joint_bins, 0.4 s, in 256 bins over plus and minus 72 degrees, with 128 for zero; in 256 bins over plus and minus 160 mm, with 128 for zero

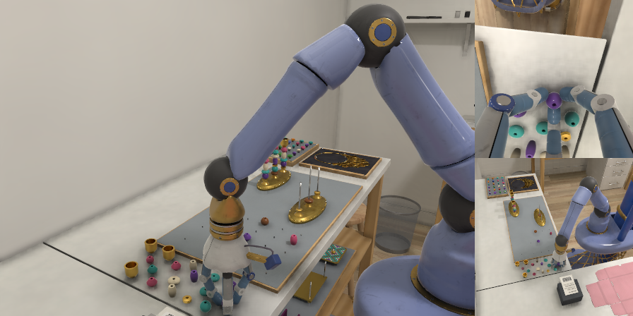R joints -17 30 17 112 -14 39 -22, 425 222 835, 0 0 -100, 42 91 0, 18, tips 0 -17 146, 15 9 146, -14 9 147. Torso joints 479. Base. Camera 92 715 1330, 50 -80 -33, -85 -53 0

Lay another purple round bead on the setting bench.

128 128 128 128 128 128 128 45 128 124 129 131 131 129 125 130 129 128 128 128 128
